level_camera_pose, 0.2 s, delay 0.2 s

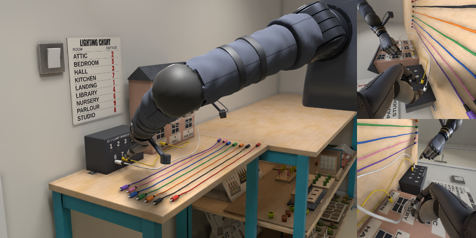R -50 296 1362, -69 57 45, -55 1 -84, 4, tips 14 33 124, 16 60 125, 7 44 74, -10 40 65, -21 39 59. L -149 345 1116, -63 64 43, -51 7 -86, 4, tips 15 -33 124, 16 -61 125, 7 -44 74, -10 -41 66, -21 -39 59. Base. Camera 1199, 0 21 98, 100 1 0
R488574591431557545445501416004t500500500i500500500m500500500r500500500l500500500 L463586529437564543449507414004t500500500i500500500m500500500r500500500l500500500 B500500500

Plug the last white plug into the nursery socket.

R491575589431557545445501416005t500499500m500500501r500500501l501500499 L463586529437564543449507414005t500501500i499500500
